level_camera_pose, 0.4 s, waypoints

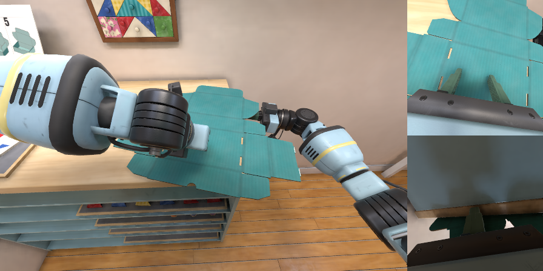R 132 353 454, -98 -1 22, -22 0 -98, 0. L -34 314 283, 12 82 56, 98 0 -21, 60. Base. Head -3 46. Camera 1182, 0 72 70, 100 0 0
R533588363402499522478500402000 L492578321512582556598500479060 B500500500 E500500

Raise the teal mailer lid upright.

R534580364402500522478500402000 L491580321512582556598500479060
